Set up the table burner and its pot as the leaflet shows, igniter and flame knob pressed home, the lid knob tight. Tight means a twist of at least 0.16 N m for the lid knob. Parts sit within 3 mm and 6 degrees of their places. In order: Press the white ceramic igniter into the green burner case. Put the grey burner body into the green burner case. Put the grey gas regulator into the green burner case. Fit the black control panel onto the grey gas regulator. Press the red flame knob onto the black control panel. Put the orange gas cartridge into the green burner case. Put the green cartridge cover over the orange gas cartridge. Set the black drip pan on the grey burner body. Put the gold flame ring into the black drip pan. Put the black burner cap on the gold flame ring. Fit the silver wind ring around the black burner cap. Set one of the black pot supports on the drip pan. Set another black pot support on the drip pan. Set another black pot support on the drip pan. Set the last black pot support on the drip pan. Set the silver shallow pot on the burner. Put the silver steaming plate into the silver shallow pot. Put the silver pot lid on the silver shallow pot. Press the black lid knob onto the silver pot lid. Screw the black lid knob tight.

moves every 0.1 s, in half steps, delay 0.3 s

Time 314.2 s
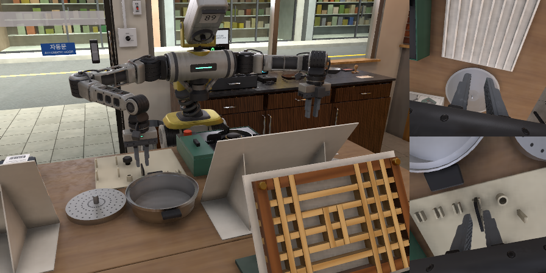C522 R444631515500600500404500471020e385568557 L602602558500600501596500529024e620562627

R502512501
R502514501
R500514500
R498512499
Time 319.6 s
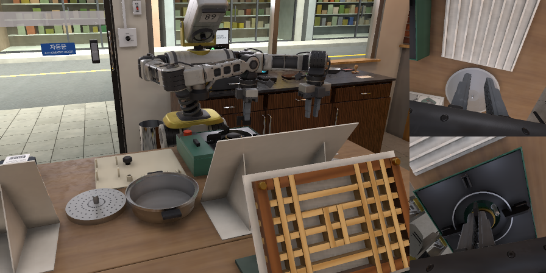C522 R542606565499600500520500402006e473560540 L602602559500600501596500529024e620561627

R503532503501500498500
R500522500
R500510500
hold
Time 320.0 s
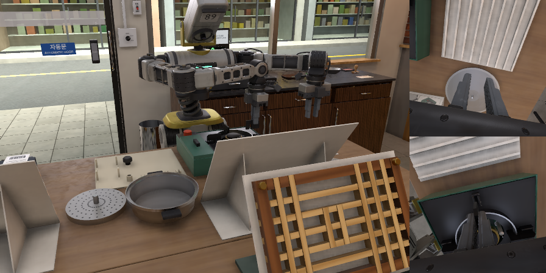C522 R549612568499600500531500405006e481562544 L602602559500600501596500529024e620561627

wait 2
R500502500
R502506501
R502508501
R502506501
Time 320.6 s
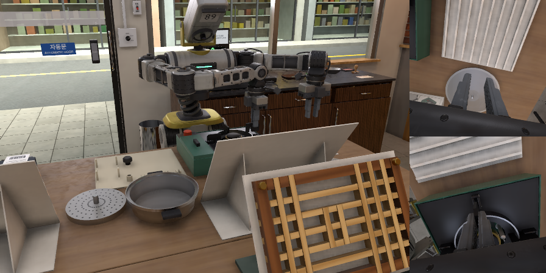C522 R549614568500600500530500405006e481563544 L602602558500600501596500529024e620561627

R500506500
R500506500
R502504501
R502504501
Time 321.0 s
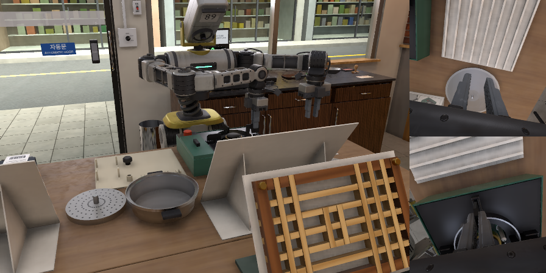C522 R549616568500600500530500405006e481564544 L602602559500600501596500529024e620561627

R500506500
R500508500
R500508500
R500506500
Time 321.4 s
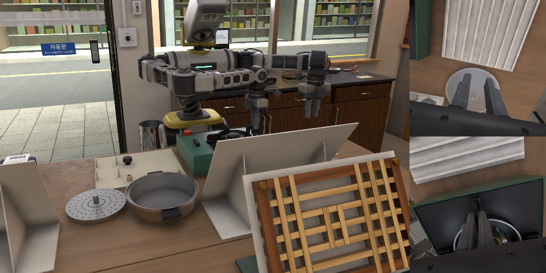C522 R550617568500600500530500405006e481565545 L602602559500600501596500529024e620561627

R500506500
R500506500
R500506500
R500506500
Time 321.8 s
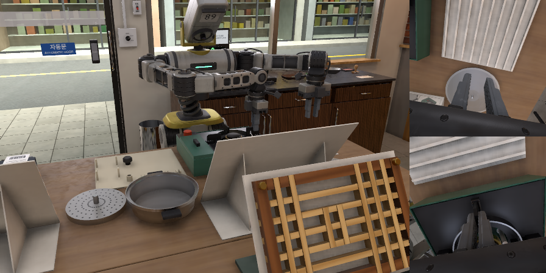C522 R550619568500600500530500405006e481565545 L602602558500600501596500529024e620561627

R500506500
R498506499
R498504499
R501504498
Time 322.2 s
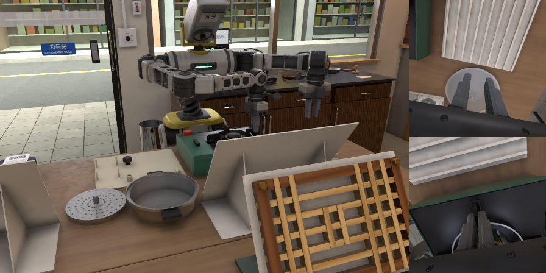C522 R550620568500600500530500405006e481566545 L602602559500600501596500529024e620561627

R501506498
R500506500
R500500500
hold
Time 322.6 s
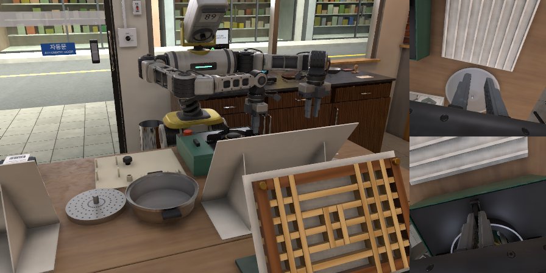C522 R549621568500600500530501405006e481567545 L602602559500600501596500529024e620561627

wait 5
R502500501
hold
hold
hold
R500502500500500500514
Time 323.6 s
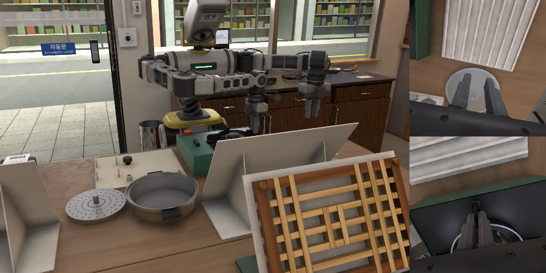C522 R549621568500600500530500405006e481567545 L602602559500600501596500529024e620561627

R500502500500500500513
hold
hold
hold
hold
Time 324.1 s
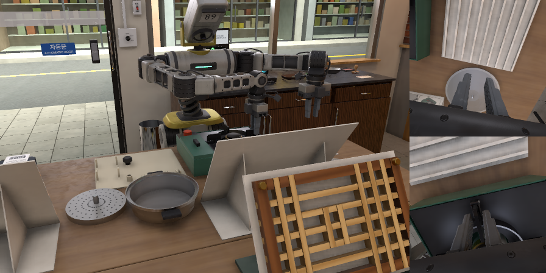C522 R550622568500600500530500405019e481567545 L602602559500600501596500529024e620561627

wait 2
R502486501
R503470499
R500450500
R494438498
R483438488498498499500
R469448478498494499500
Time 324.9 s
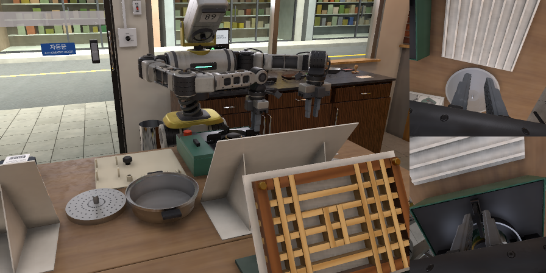C522 R550617568500600500530500405019e482565545 L602602559500600501596500529024e620561627

R454468466500490500500
R443486456498488499500
R434496450498486499500
R432498449498486499500
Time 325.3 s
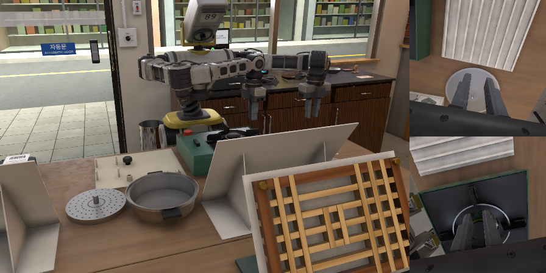C522 R545605565501600499533499406019e478559543 L602602559500600501596500529024e620561627

R432498449498486499500
R434496451498486499500
R432496449498486499500
R432500445498484499522
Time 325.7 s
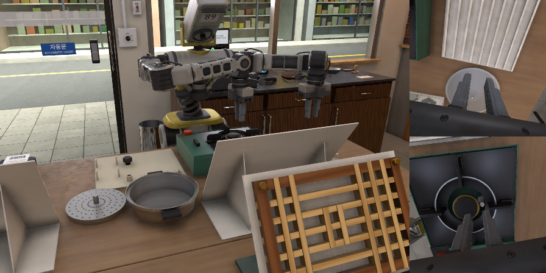C522 R531604554502600498543497410019e463558536 L602602558500600501596500529024e620561627

R430504444498484499500
R429504446498486499500
R429502448498486499500
R430500450498486499500
